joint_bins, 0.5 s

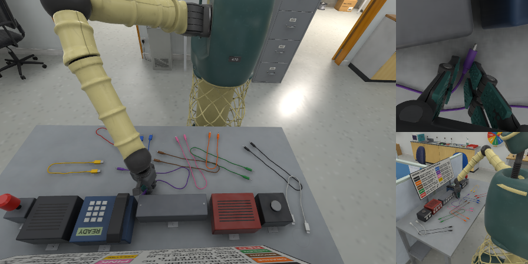R joints 117 42 21 101 -72 -40 64, 707 -394 839, 0 0 -100, -45 -89 0, 19. Torso joints 735. Base. Camera 1024 -234 1593, -64 7 -77, 3 100 6

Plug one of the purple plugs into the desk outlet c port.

127 128 129 125 130 127 125 43 128 128 128 128
